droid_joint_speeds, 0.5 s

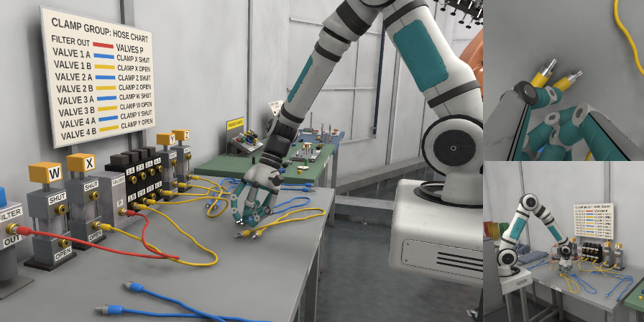R joints 16 23 126 49 36 -42, 512 -17 39, 21 40 -89, 95 -29 9, 23, tips 0 -16 146, -20 7 93, 16 21 146, -9 13 147, 12 4 124. Torso joints 670. Base. Camera 159 806 393, 40 -89 -22, -91 -41 1

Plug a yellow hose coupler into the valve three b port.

[-0.09, 0.09, -0.18, -0.33, 0.21, -0.11, 0.85, 0.000, 0.000, 0.000, 0.000, 0.000, 0.000, 0.000, 0.000, 0.000, 0.000, 0.000, 0.000, 0.000, 0.000, 0.000, 0.000, 0.000, 0.000, 0.000]
